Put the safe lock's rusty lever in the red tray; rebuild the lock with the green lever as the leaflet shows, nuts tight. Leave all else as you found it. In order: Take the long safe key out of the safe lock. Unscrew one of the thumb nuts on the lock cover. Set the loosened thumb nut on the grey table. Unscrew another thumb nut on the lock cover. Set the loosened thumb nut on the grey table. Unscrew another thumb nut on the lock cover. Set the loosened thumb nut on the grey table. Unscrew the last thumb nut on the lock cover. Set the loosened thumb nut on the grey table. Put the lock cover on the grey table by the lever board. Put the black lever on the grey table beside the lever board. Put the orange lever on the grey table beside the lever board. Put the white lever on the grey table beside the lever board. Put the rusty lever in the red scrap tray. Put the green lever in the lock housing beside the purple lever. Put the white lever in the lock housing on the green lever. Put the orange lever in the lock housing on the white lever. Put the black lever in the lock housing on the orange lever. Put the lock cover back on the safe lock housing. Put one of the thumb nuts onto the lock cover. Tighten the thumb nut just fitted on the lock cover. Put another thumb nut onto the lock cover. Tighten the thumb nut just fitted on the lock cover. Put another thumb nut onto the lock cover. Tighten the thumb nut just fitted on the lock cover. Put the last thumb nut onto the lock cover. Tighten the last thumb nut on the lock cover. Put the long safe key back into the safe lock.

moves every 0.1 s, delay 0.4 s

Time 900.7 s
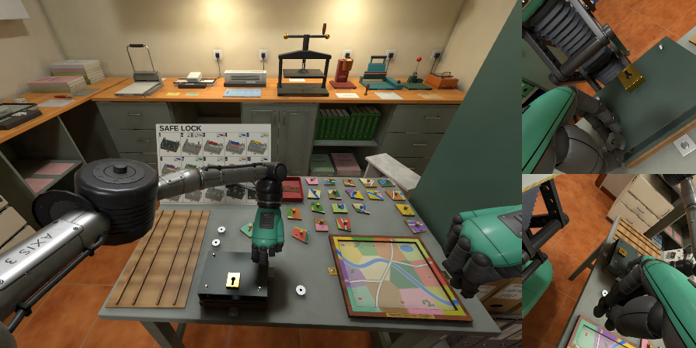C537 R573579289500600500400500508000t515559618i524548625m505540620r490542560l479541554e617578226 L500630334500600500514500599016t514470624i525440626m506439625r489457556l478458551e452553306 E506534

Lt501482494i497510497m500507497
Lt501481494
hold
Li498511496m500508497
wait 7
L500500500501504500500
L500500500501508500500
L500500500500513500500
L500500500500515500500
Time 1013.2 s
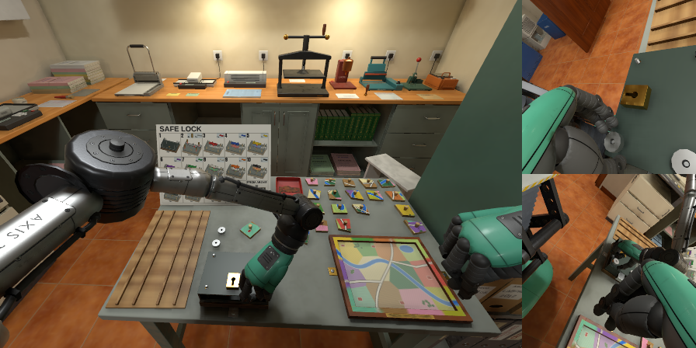C537 R573579289500600500400500508000t516563616i525550626m505540620r490541564l478540557e617577225 L499630314500600500577499563034t515478624i524429626m506429625r490460564l479461557e451544307 E506534

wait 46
L500498500500498500500
L500496499500496500500
L500495499500495500500
L500495499500495500500
L500495500500495500500
L499495501500495500500t500501500i500499500m500499500
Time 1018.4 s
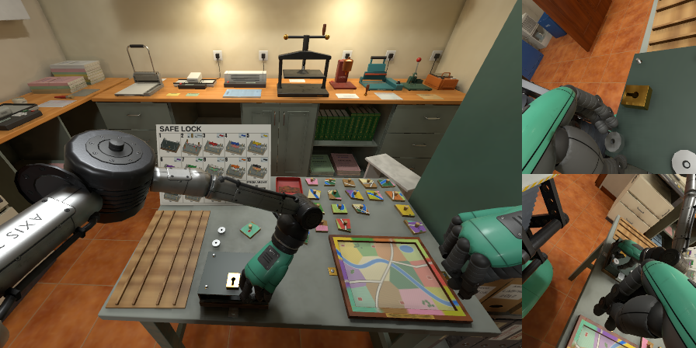C537 R573579289500600500400500508000t516563616i525550626m505540620r490541564l478540557e617577225 L499629313500600500575499566034t515478625i524429626m506429625r490460566l478461559e451544307 E506534

L499495500500495500500
L500495500500495500500
L500495500500495500500
L500495500500495500500
L500496500500495500500
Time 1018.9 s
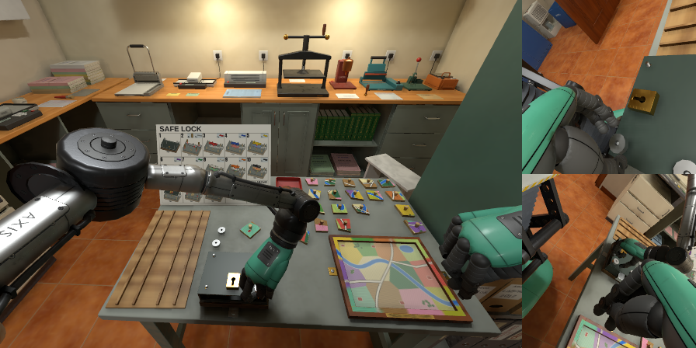C537 R573579289500600500400500508000t516563616i525550626m505540620r490541564l478540557e617577225 L499627313500600501569500572035t515478625i524428626m506428625r490460566l478461559e449543307 E506534

L500496500500495500500
L499496502500494500500e497496501
L498497503500493499500e496496501
L495498505500491500500
L492496508500489500500
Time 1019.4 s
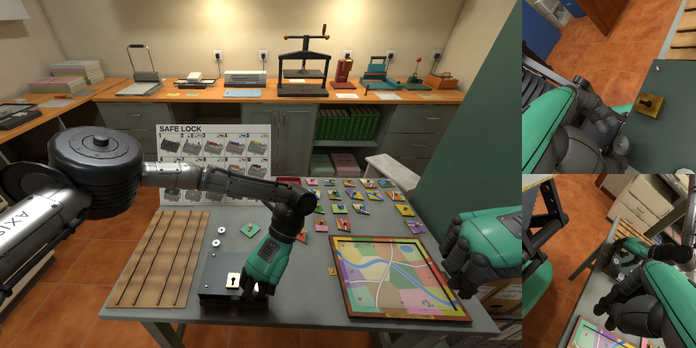C537 R573579289500600500400500508000t516563616i525550626m505540620r490541564l478540557e617577225 L499625313500600501562500578036t515478625i524428626m506428625r490460566l478461559e447543307 E506534

L490498509500487500500
L490498510500485500500
L491498511500485500500
L492498511500486499500
L491498511500486500500
